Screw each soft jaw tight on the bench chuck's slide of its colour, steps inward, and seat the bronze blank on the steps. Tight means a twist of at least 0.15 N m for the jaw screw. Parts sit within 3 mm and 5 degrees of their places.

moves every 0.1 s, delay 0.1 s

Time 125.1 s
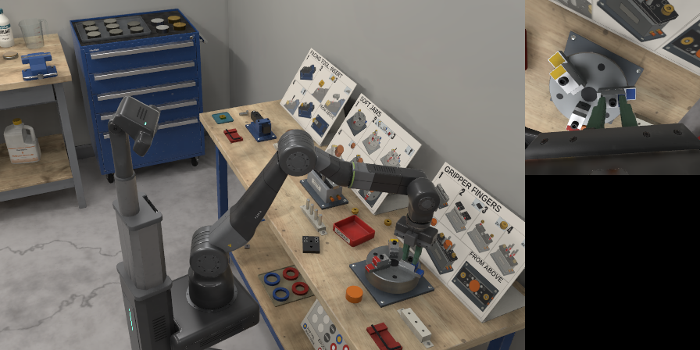C534 R614792574500600500586500449021e526707589

R498498500500440500500
R499499500500440500500
R499499501500440500500
R498499501500440500500
R498499500500440500500
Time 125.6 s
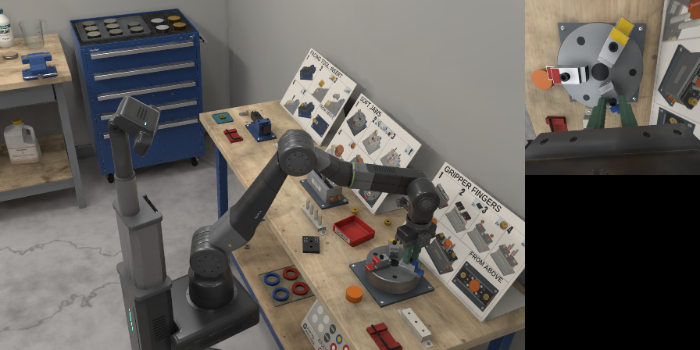C534 R614792574500600500583500556021e526707589

R499499500500440500500
R499499500500440500500
R498499500500440500500
R498499500500440500500
R499499500500440500500
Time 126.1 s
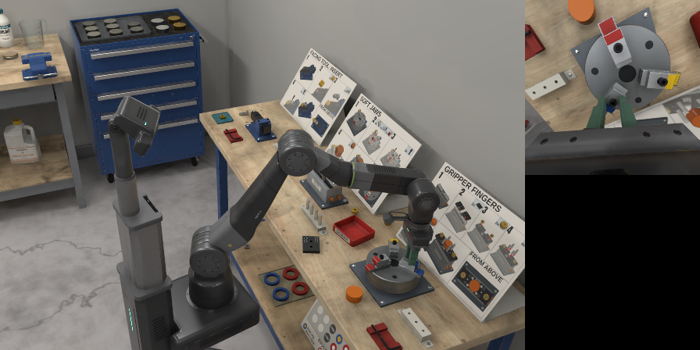C534 R613792574500600500486500599021e526707589

R499499500500440500500
R498499500500440500500
R498498501500440500500
R498499501500440500500
R499499500500440500500
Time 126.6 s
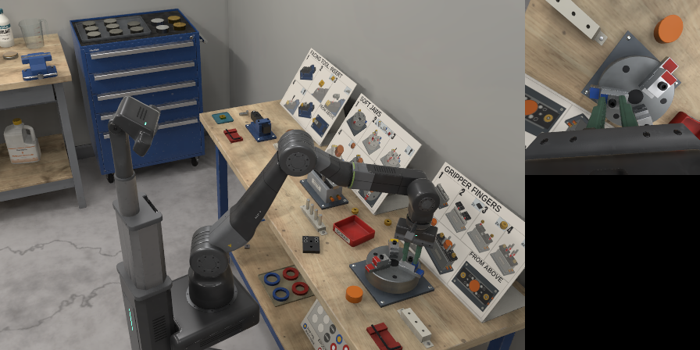C534 R613792573500600500409500540021e526707589

R499499500500440500500
R498499500500440500500
R498499501500448499479
R499499501500490499500
R499499500500535500500
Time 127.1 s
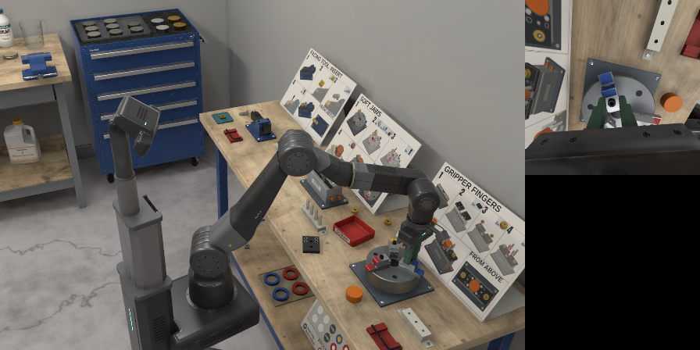C534 R614792573499600500423499436021e526707589

R499499500500556500500
R498499500500560500500
R498499500500560500500
R498499500500560500500
R498499500500560500500
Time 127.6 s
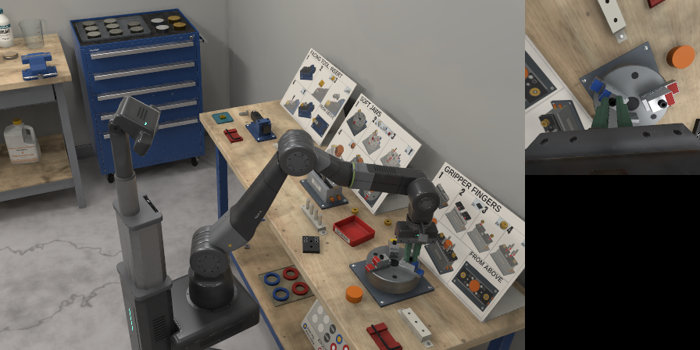C534 R614792574500600500401500512011e526707589

R498499500500560500500
R498499500500560500500
R498500500500560501500
R498500500500560501500
R497500500500560500500
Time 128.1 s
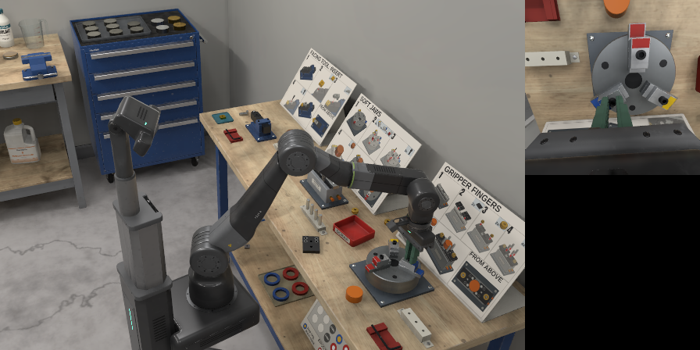C534 R614792574500600500468500595011e526707589

R497499500500560500500
R497499500500560501500
R497499500500560501500
R497499500500559500500
R497499500500559500500
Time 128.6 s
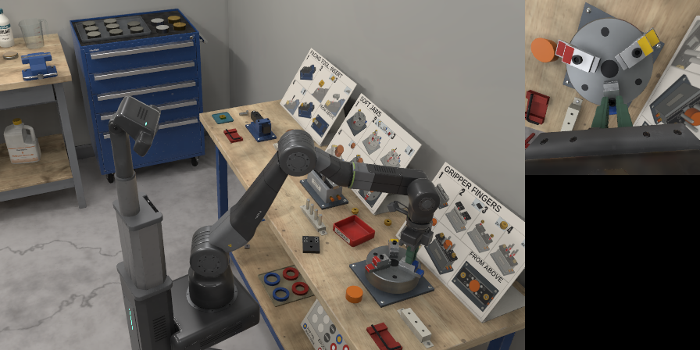C534 R614792574500600500572500570012e526707589

R498500500500560500500
R498500500500560500500
R498500500500560500500
R498500500500560500500
R498500501500561500500
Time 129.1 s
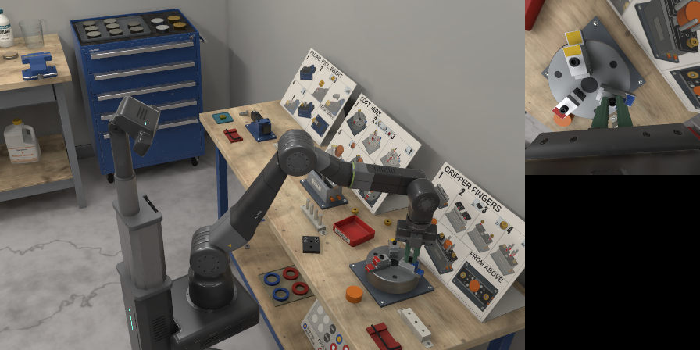C534 R614792574500600500594500467012e526707589

R498500501500561500500
R499500501500556500514
R499500500500535500508
R499500500500513500500
hold
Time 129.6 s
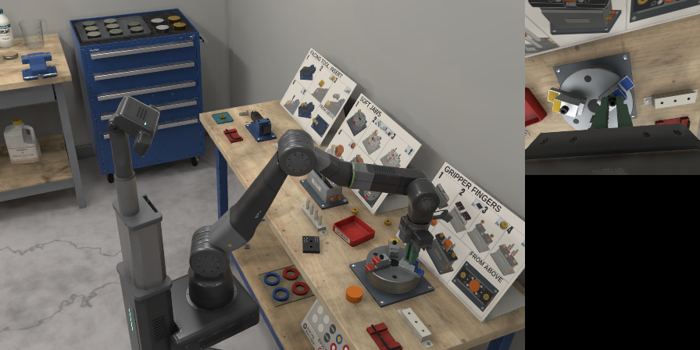C534 R614792574500600500526500403021e526707589

hold
hold
hold
hold
R497489498502480499492
R496479495504460497500
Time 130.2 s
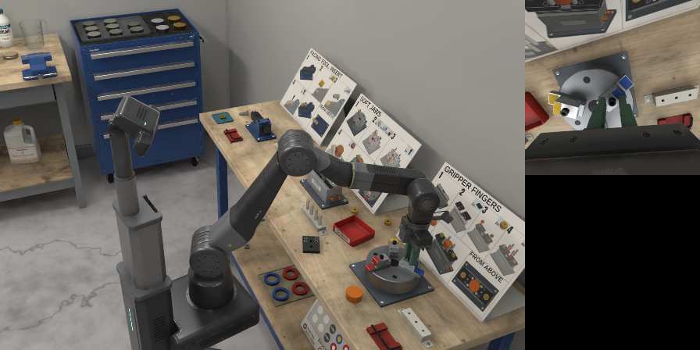C534 R614792573500600500524500403020e526707589

R491476487504452495500
R486483481503450494500
R485492477503449493500
R484497476502449492500
R484499476501450491500
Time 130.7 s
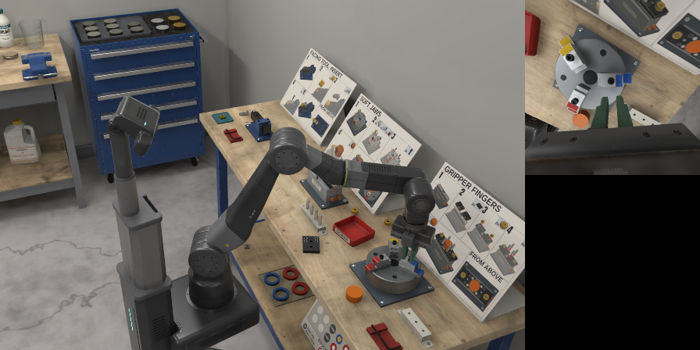C534 R609784566505599509589499454012e519703584

R484498476500451490500
R484498476499451489500
R484499476498451488500
R484499476497451487500
R484499476495452486500
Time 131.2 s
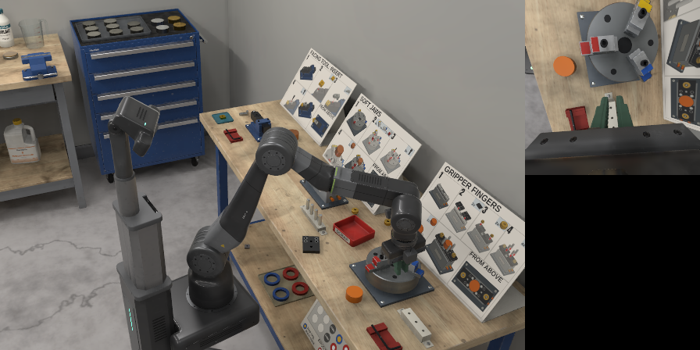C534 R601784553513598517589481542012e511699577

R484499477494453486500
R485499477493453485500
R485500477492453485500
R484500476490454484500
R484502477489455484500
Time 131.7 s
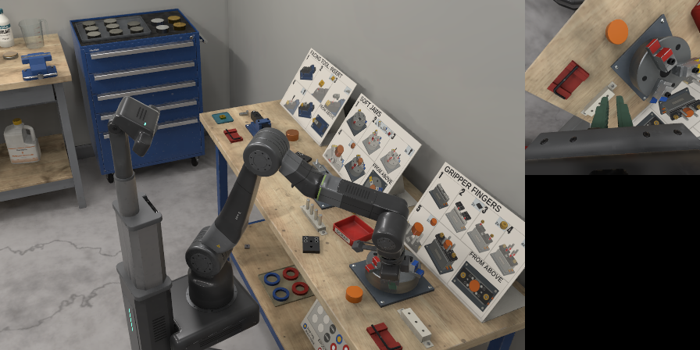C534 R594784541521595521525473593012e504697572

R485505478488455484500
R486510479486456484500
R486513481485456483500
R488517484484457483500
R490520486482458484500
